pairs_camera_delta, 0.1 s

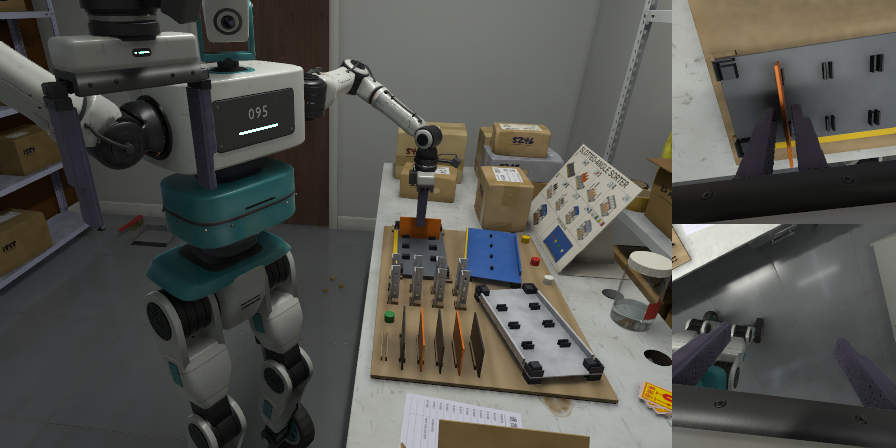R -204 -33 515, -1 90 44, -64 33 -69, 128. L 258 -9 1398, -1 90 43, -13 42 -90, 20. Base. Camera 684, 1 -90 -44

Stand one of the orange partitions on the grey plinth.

R: position x=+0 y=+0 z=+0 | L: position x=+0 y=+0 z=+0 rotation rx=-0.1 ry=+0.0 rz=+0.0
